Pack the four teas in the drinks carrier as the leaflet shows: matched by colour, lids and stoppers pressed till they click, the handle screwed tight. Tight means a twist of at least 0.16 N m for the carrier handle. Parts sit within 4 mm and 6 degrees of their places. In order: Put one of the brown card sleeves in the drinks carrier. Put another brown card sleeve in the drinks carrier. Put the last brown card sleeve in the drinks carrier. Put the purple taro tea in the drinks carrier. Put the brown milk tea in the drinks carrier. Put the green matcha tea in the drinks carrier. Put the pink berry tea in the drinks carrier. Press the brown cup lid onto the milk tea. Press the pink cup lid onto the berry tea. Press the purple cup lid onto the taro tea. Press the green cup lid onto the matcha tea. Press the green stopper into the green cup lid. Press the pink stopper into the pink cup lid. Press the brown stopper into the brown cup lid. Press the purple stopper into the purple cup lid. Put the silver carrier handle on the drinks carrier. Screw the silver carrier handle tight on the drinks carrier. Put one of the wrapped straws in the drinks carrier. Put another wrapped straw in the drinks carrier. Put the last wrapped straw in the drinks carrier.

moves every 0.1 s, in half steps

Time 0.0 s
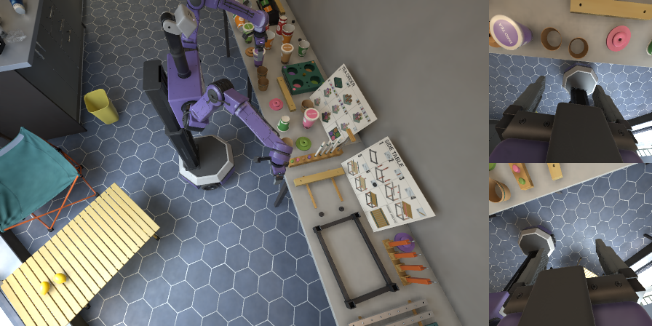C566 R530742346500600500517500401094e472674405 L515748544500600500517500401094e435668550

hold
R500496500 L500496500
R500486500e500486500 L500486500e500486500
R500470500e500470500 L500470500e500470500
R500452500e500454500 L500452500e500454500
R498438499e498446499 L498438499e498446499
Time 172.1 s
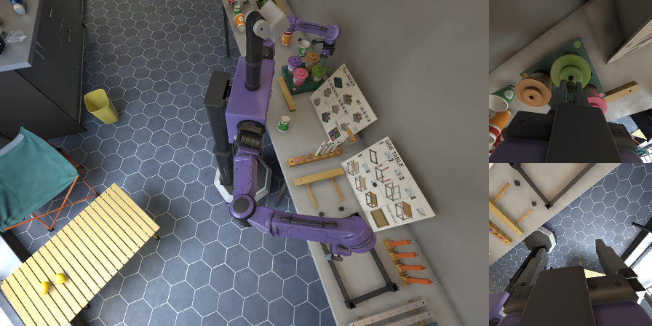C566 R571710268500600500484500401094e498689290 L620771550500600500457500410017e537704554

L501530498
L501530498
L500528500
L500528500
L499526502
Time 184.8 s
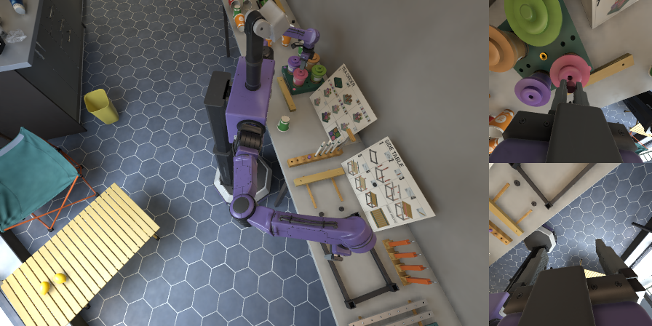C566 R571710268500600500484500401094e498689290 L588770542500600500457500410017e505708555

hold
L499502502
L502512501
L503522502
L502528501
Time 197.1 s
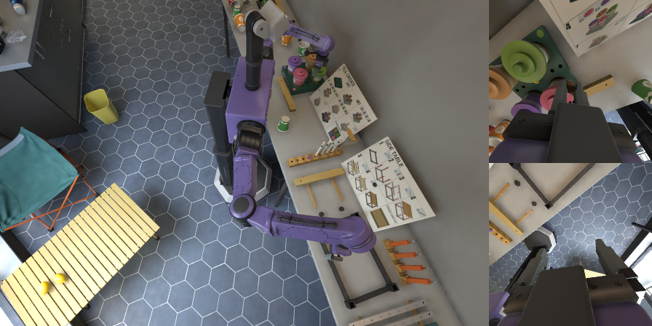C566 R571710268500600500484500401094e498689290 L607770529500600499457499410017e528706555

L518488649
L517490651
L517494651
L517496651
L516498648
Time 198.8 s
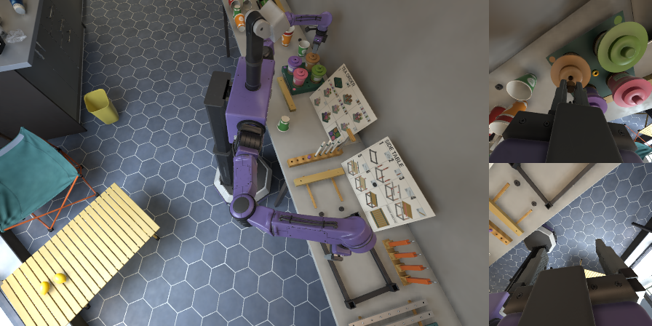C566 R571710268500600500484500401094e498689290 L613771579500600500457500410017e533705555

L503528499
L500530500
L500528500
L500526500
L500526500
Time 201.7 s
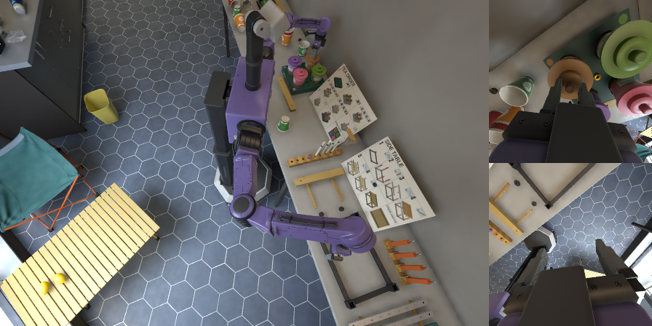C566 R571710268500600500484500401094e498689290 L613777579500600500457500410034e535705554

L498480499
L499460495
L501442478499500497500
L503436455
L506448421498498496500
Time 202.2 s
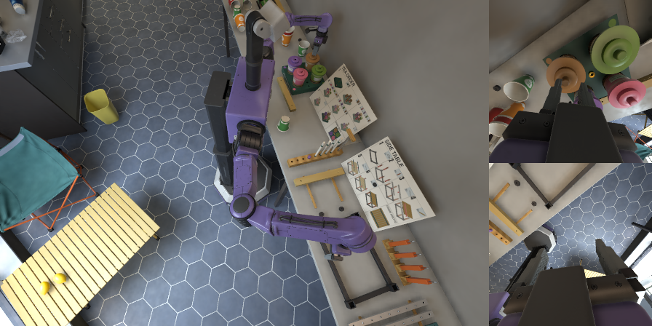C566 R571710268500600500484500401094e498689290 L613769575501600500457500410034e532705555

L508466389498498496500
L510482367498496496500e483496506
L509490355497496494500
L507494352497496494500
L504494350495498493500
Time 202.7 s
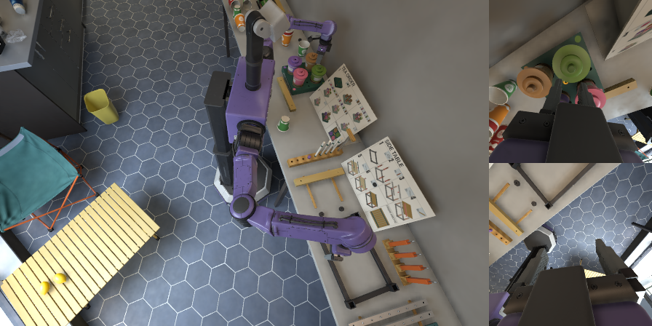C566 R571710268500600500484500401094e498689290 L615765549505600499460501409034e529705555

L502494349494498494500
L500494348494498494500
L498494347496498495500
L497494348497496494500
L495494349495496493500
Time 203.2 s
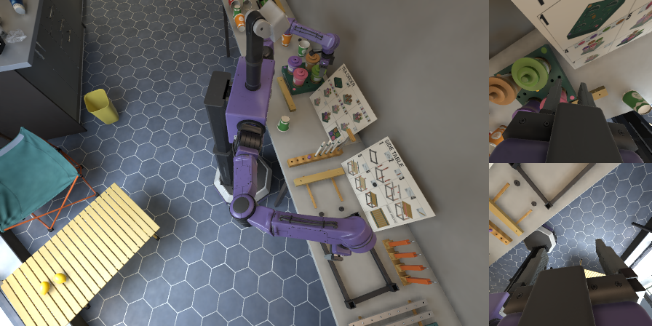C566 R571710268500600500484500401094e498689290 L615764522509600497461501408034e532704555

L492494350
L489494351494498494500
L487494350495498493500
L485494350495498493500
L482494351497498494500
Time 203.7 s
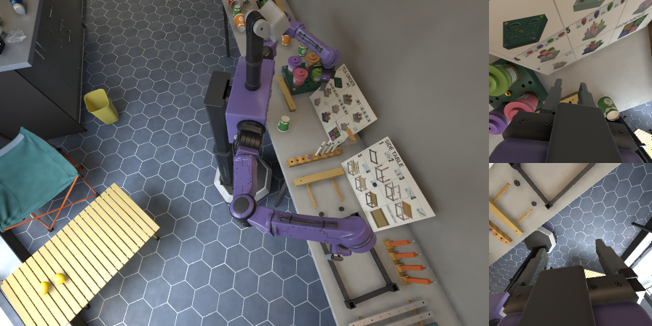C566 R571710268500600500484500401094e498689290 L613763490514599495463501407034e544702552

L481494353497498494500e587490460
L479494352497498494500e593488450
L476494353495498493500
L475494352495498493500
L474492353495496493500
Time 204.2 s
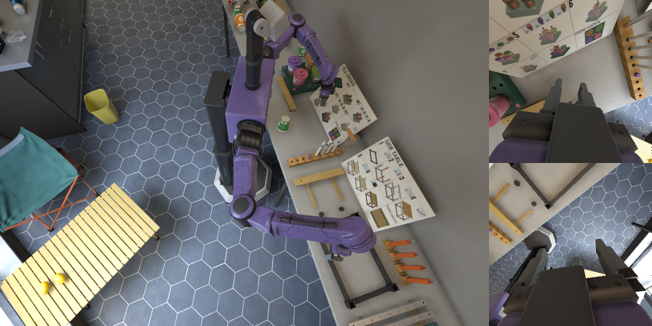C566 R571710268500600500484500401094e498688290 L609762461519598494465501406034e562699542

L472492352495496493500
L469492353e592478396
L468494355497498494500e586480388
L466494355497498494500e577482383
L463492356495498493500e567478372
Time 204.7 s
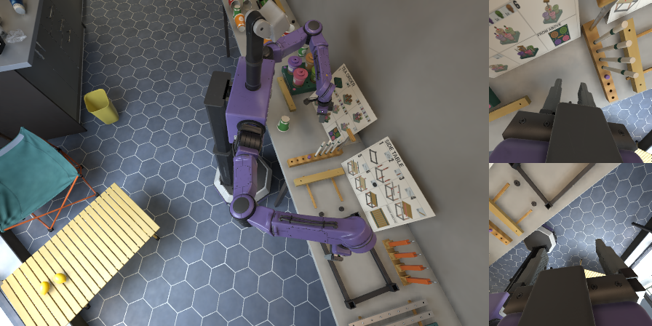C566 R571710268500600500484500401094e498689290 L604760435523597493467501406034e580694521

L461492355495498493500e557480365
L460494357495498493500e546478360
L458498360497498494500e535484359
L460506369497498494500e524494362
L467532393497498494500e516512384
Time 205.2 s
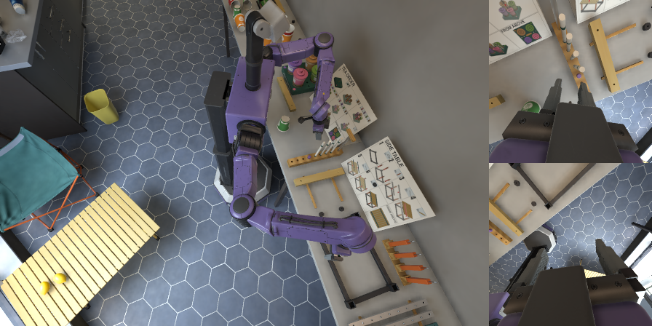C566 R571710268500600500484500401094e498689290 L595760405528596492469501405034e590690493

L475562423e510532414
L486596457e508556442
L495620481e506572462
Re500498500 L500636496e504582477
L502638501e500584484
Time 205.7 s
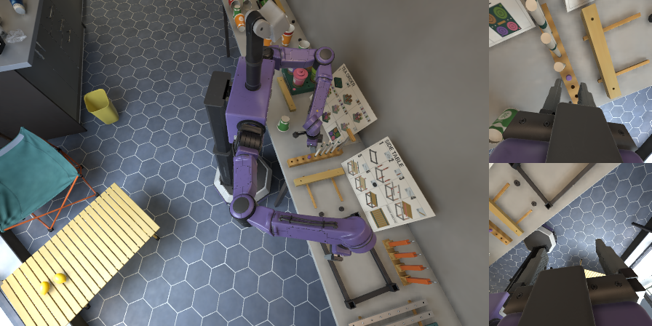C566 R571710268500600500484500401094e498689290 L592778397529595491470500405034e591700480

L502620501e497572485
L501594503e496556491
L501558503
L501530503
L501512503
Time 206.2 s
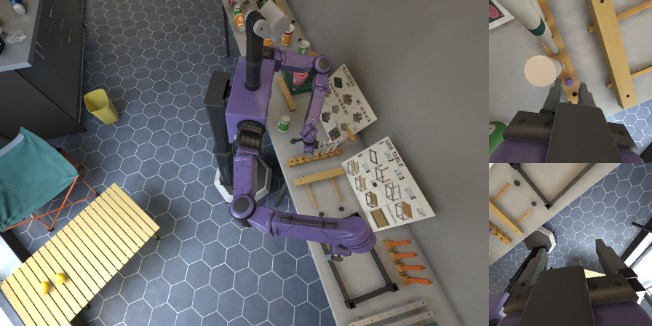C566 R571710268500600500484500401094e498688290 L592795397529595491469500405034e591710478

hold
hold
hold
L500512500
L500522500
L500534500
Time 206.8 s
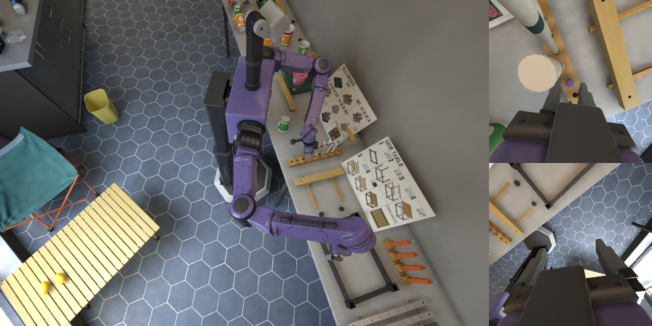C566 R571710268500600500484500401094e498688290 L592797397529595491469500405034e591711478

L500540500
L500540500
L500536500e496526495
L500524500
L499514502
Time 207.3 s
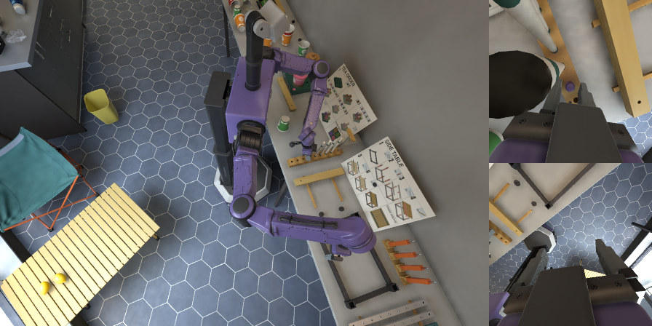C566 R571710268500600500484500401094e498688290 L593804397529595491469500405034e590716477

hold
L499500502500500500475
L500500500
hold
hold
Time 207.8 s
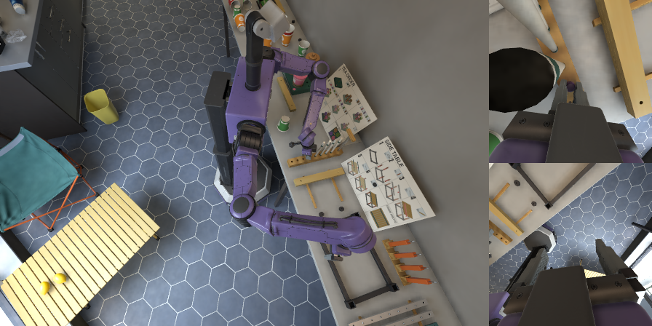C566 R571710268500600500484500401094e498688290 L592805397529595491469500405017e590716477

L500496500
L500482500
L500462500
L500434500e506462513
L499410502e507448516
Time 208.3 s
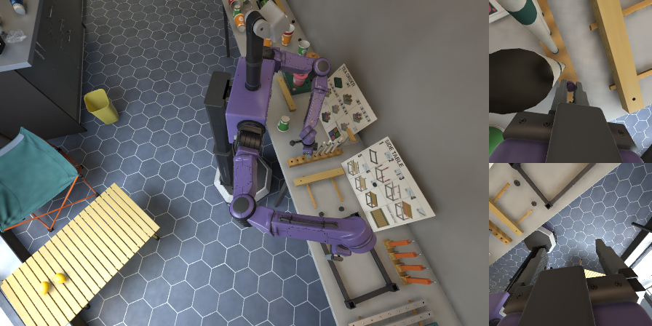C566 R571710268500600500484500401094e498688290 L593798397529595490469500405016e591713477

L500388500e507436520
Re500500500 L499376502e503428518
L500368500e502422517
L500364500e497420512
L500366500e495424513
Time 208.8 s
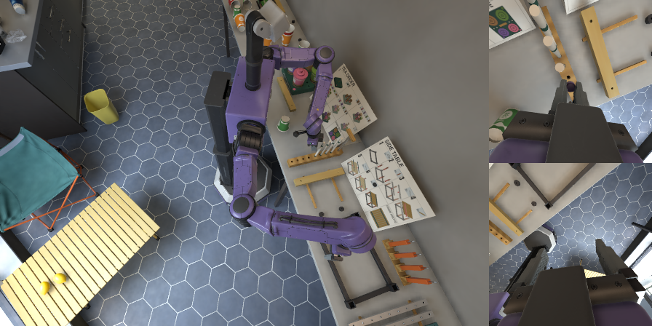C566 R571710268500600500484500401094e498688290 L593773397530595490469500405016e591699481

L497372501e492426514
L499392502e491440511
L499416502
L500450500
L500474500
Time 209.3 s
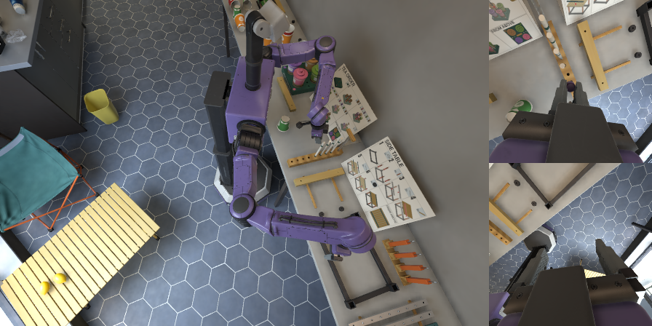C566 R571710268500600500484500401094e498688290 L593755397529595491469500405016e590688484

hold
hold
hold
hold
L509496517
L519494539500502500500
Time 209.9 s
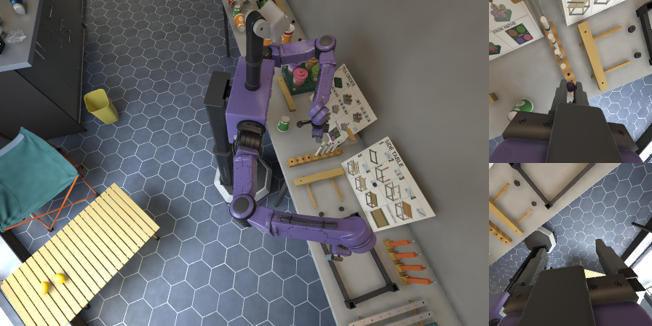C566 R571710268500600500484500401094e498688290 L593754398529595491469500405016e590687484

L537494572500504500500e495510580
L548498601500506500500e488516613
L555502622500508500500e478526630
L555506633500508500500e466530640
L553508637502508501500e454532640
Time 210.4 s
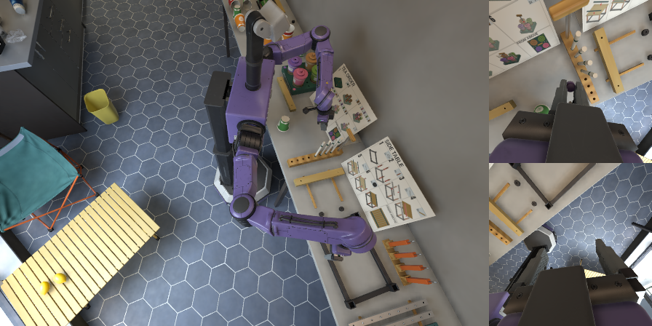C566 R571710268500600500484500401094e498688290 L602754416529595489465499406016e587690505

L549510639503508499500e442534637
L545510642503508499500
L541512646503508499500
L535510647502508501500
L530510649500508500500
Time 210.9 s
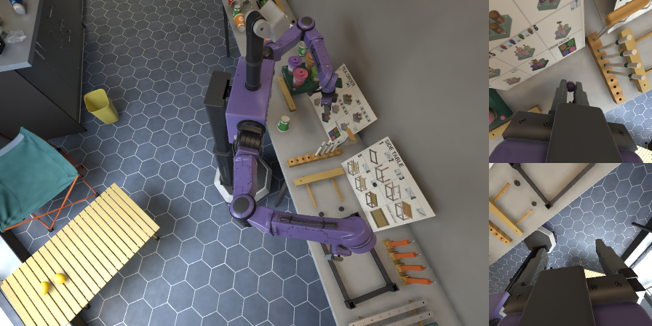C566 R571710268500600500484500401094e498688290 L611756447528595487459500409016e573696531

L524510647500508500500e390530598
L517512646500510500500
L512512648502510501500
L506512649502510501500
L499510650503508499500
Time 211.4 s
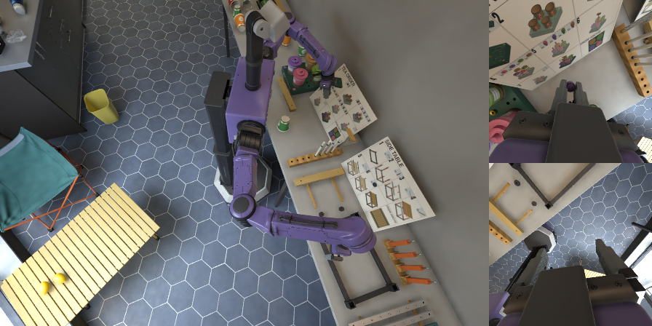C566 R571710268500600500484500401094e498688290 L614758476527595485453500412016e550701549

L493510648503508499500
L486510649502508501500
L481512649502510501500
L475512647500510500500e387512516
L469512646500510500500
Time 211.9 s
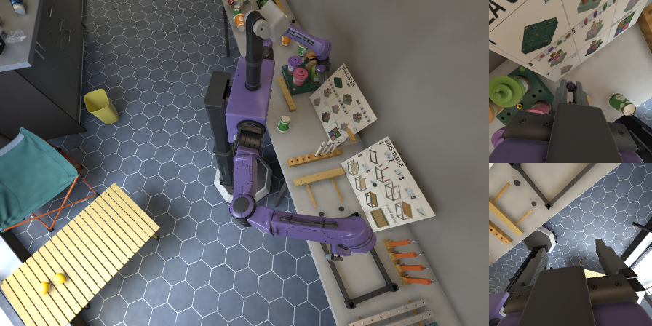C566 R571710268500600500484500401094e498688290 L611761505526595483447500415016e526705556

L463510645500508500500
L457510643502508501500
L451510640502508501500
L445510639502510501500
L440512636500510500500
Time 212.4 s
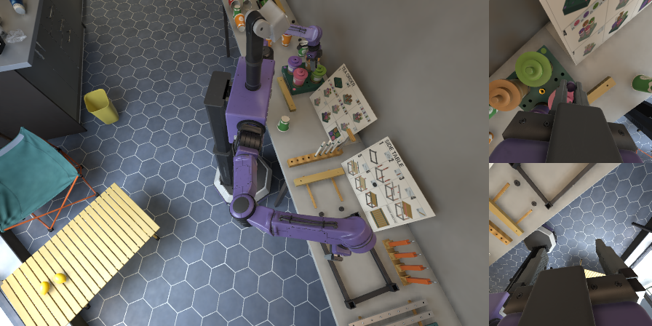C566 R571710268500600500484500401094e498688290 L603762533525595482442500418016e507707555

L436514634500508500500
L431516631500508500500
L428518629502508501500
L425520625502508501500
L425522618502508501500
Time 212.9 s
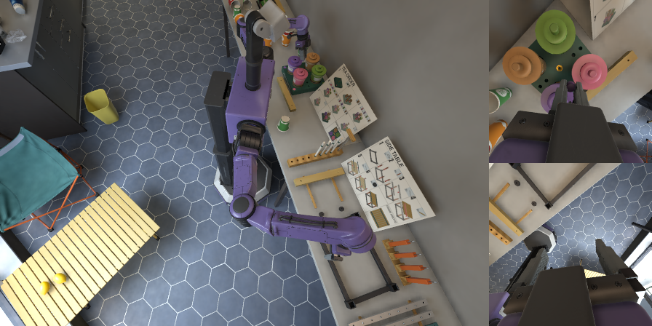C566 R571710268500600500484500401094e498688290 L589766559524595481438500422016e495710552

L437524598500506500500
L449524572e483520490
L470518545e490514494
L485510522502502501500
hold
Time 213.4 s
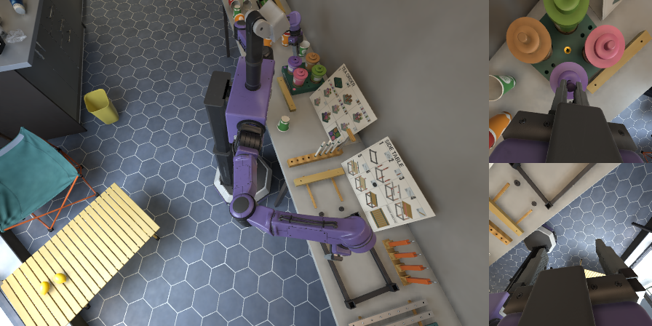C566 R571710268500600500484500401094e498688290 L581769571524595480436500423016e491713550

hold
hold
hold
L500512500
L503524499
L503530499
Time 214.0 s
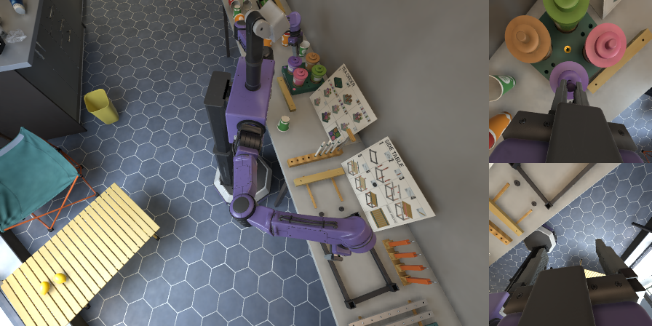C566 R571710268500600500484500401094e498688290 L581771571523595480435500424016e491713550

L502530501
L500530500
L500528500
L500528500
L500526500
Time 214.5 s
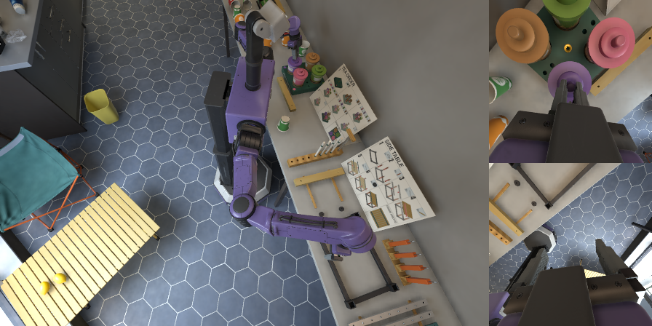C566 R571710268500600500484500401094e498688290 L581777571523595480435500424016e491714550

hold
hold
L500512500
L500506500
L500500500
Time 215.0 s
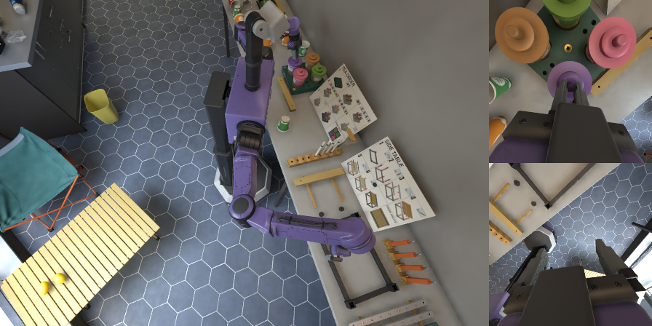C566 R571710268500600500484500401094e498688290 L581777571524595480435500424016e491714550

L500494500
L500492500500500500500
hold
hold
hold
